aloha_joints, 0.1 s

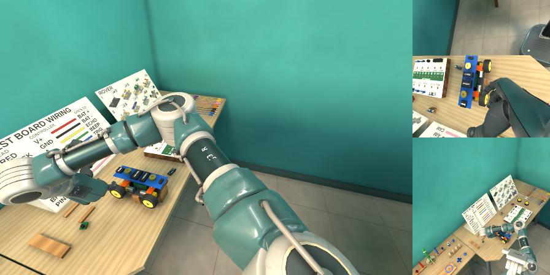R joints 96 29 -105 93 68 -103 -108, 600 -184 948, 73 -49 -47, -65 -27 -71, 51, tips 15 2 124, 15 91 125, 6 43 74, -10 40 66, -21 39 59. Torso joints 648. Base. Head -53 37. Camera 106 -73 1384, 48 -64 -60, -80 -60 0
[1.671, 0.510, -1.829, 1.628, 1.190, -1.805, -1.881, 0.53, 0.015, 0.002, 0.124, 0.015, 0.091, 0.125, 0.006, 0.043, 0.074, -0.010, 0.040, 0.066, -0.021, 0.039, 0.059, 0.648, 0.000, 0.000, 0.000, -0.931, 0.638]

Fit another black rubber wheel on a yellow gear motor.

[1.669, 0.511, -1.829, 1.625, 1.189, -1.802, -1.884, 0.53, 0.015, 0.002, 0.124, 0.015, 0.091, 0.125, 0.006, 0.044, 0.074, -0.010, 0.040, 0.066, -0.021, 0.039, 0.059, 0.648, 0.001, -0.003, 0.002, -0.928, 0.639]
